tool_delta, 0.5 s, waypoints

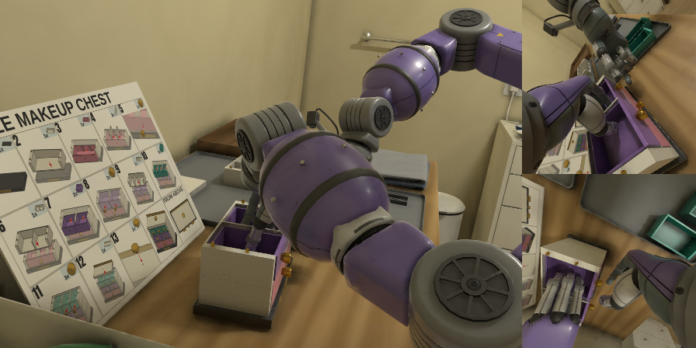R 101 333 732, -47 32 -82, 14 95 29, 15, tips 16 26 124, 15 67 125, 6 44 74, -10 41 65. L 23 340 710, -24 96 10, -30 2 -95, 30, tips 15 -25 124, 21 -70 125, 4 -69 125, -13 -70 122. Base. Camera 426, 3 32 95, 100 -9 0

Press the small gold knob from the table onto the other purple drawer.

R506508500502497492499t500500500i500500500m500500500r500500499 L502504513497501500501t500500500i501501501m500500500r500500500 B500500500
